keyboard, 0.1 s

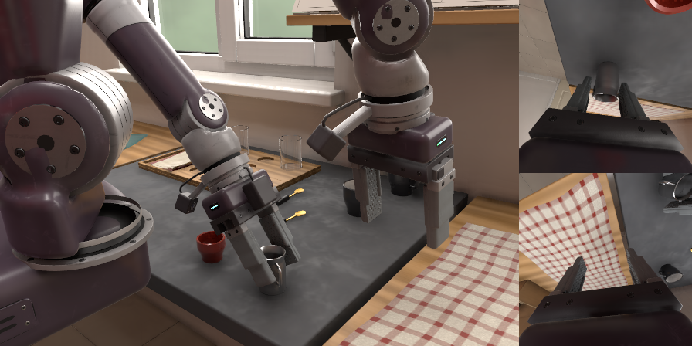R 151 228 457, 16 98 13, -64 0 77, 75. L 10 322 525, 44 84 -32, 59 0 81, 51. Base. Camera 1161, -1 34 94, 100 4 0

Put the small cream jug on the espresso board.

L> x4
